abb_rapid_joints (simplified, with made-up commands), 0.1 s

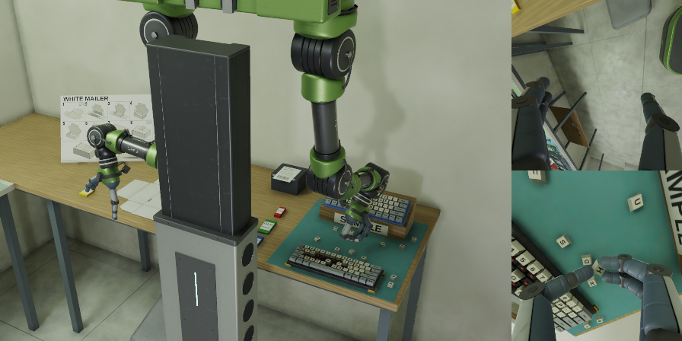R joints 8 5 68 12 -109 18, 411 -245 845, 4 -1 -100, 90 -43 4, 8, tips 0 -13 129, 12 12 131, -12 14 131. L joints 91 -14 112 -13 -115 -18, 46 524 976, -4 36 -93, -27 -90 -33, 126, tips 0 75 145, 12 -74 147, -12 -74 147. Torso joints 833. Base. Camera -1126 -686 1933, 78 42 -47, 47 -88 0
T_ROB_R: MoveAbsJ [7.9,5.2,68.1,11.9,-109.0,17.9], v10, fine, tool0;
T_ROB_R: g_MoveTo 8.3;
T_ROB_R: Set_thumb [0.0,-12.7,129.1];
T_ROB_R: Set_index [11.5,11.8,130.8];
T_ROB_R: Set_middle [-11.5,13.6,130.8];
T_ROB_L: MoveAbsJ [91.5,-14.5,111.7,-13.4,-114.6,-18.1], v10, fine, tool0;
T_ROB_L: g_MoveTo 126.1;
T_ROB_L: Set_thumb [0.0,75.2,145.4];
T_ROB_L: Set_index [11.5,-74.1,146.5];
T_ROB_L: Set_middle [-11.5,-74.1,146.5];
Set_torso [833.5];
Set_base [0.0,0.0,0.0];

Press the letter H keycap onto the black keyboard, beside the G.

T_ROB_R: MoveAbsJ [4.2,0.0,74.1,1.8,-111.7,2.0], v500, fine, tool0;
T_ROB_R: g_MoveTo 0.0;
T_ROB_R: Set_thumb [0.0,-10.7,128.5];
T_ROB_R: Set_index [11.5,9.5,129.7];
T_ROB_R: Set_middle [-11.5,10.1,128.8];
T_ROB_L: MoveAbsJ [91.4,-14.5,111.7,-13.4,-114.6,-18.0], v10, fine, tool0;
Set_base [0.1,0.0,0.0];
